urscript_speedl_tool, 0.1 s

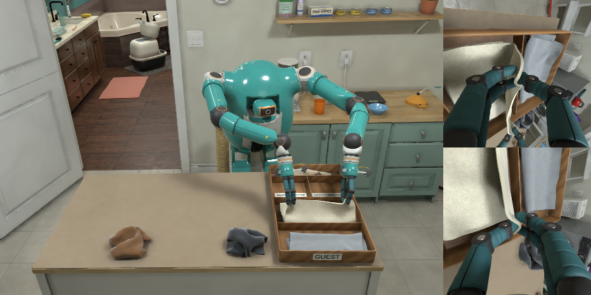R 241 968 1297, 10 82 -57, -4 -57 -82, 0, tips 0 -5 146, 12 5 148, -12 4 146. L 463 969 1289, -14 82 -55, -2 -56 -83, 0, tips 0 8 143, 12 -8 145, -12 -6 144. Base. Camera 1878, -2 48 87, 100 3 0

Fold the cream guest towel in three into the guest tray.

speedl(in_tool([-0.003, -0.090, 0.010, 0.07, 0.02, 0.02]), a=5) # right
rq_move(255) # right
set_thumb([0.000, 0.000, 0.000]) # right
set_index([0.000, 0.000, 0.000]) # right
set_middle([0.000, 0.000, 0.000]) # right
speedl(in_tool([0.005, -0.085, 0.006, 0.08, -0.01, -0.02]), a=5) # left
rq_move(255) # left
set_thumb([0.000, 0.000, 0.000]) # left
set_index([0.000, 0.000, 0.000]) # left
set_middle([0.000, 0.000, 0.000]) # left
set_base([0.000, 0.000, 0.00])
